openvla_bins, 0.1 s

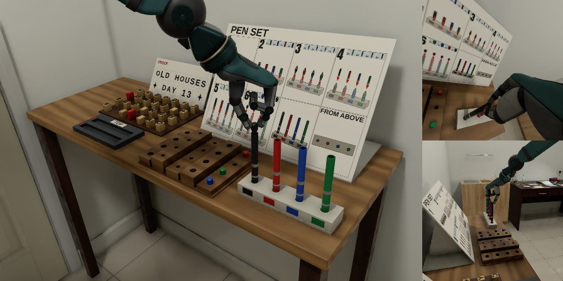R 78 -33 658, 7 87 48, 99 -13 10, 1, tips 16 37 123, 17 60 124, 7 45 63. Camera 1257, -7 -87 -48

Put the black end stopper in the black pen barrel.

128 129 128 128 128 128 0 128 128 128 128 128 128 128 128 128
